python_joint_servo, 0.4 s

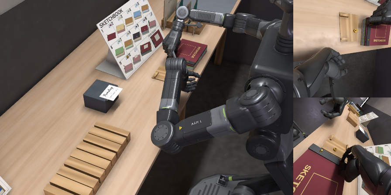R joints 58 52 -52 71 108 -81 -77, 499 -308 42, 1 8 -100, 7 99 8, 4, tips 16 33 106, 19 60 108, 6 45 63, -10 43 56, -22 42 51. L joints 53 15 -63 106 71 -78 112, 321 -136 89, -57 -73 -38, -57 1 82, 18, tips 15 -30 125, 21 -64 126, 4 -63 126, -12 -64 122, -27 -66 109. Torso joints 314. Base. Camera 6 1027 1016, 33 -68 -66, -90 -43 0
right.servo_j([1.010, 0.900, -0.914, 1.231, 1.880, -1.418, -1.343])
right.gripper.move(0.004)
right.move_thumb(0.016, 0.033, 0.106)
right.move_index(0.019, 0.060, 0.108)
right.move_middle(0.006, 0.045, 0.063)
right.move_ring(-0.010, 0.043, 0.056)
right.move_little(-0.022, 0.042, 0.051)
left.servo_j([0.930, 0.267, -1.106, 1.856, 1.247, -1.355, 1.949])
left.gripper.move(0.018)
left.move_thumb(0.015, -0.030, 0.125)
left.move_index(0.021, -0.064, 0.126)
left.move_middle(0.004, -0.063, 0.126)
left.move_ring(-0.012, -0.064, 0.122)
left.move_little(-0.027, -0.066, 0.109)
torso.move(0.314)
base.move(0.000, 0.000, 0.000)

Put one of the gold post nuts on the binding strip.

right.servo_j([0.843, 1.128, -0.913, 1.659, 1.559, -0.873, -0.452])
right.gripper.move(0.000)
right.move_thumb(0.018, 0.039, 0.103)
right.move_index(0.019, 0.052, 0.104)
right.move_middle(0.006, 0.045, 0.062)
left.servo_j([0.931, 0.267, -1.105, 1.855, 1.248, -1.356, 1.948])
left.move_index(0.021, -0.063, 0.126)
left.move_middle(0.004, -0.064, 0.126)
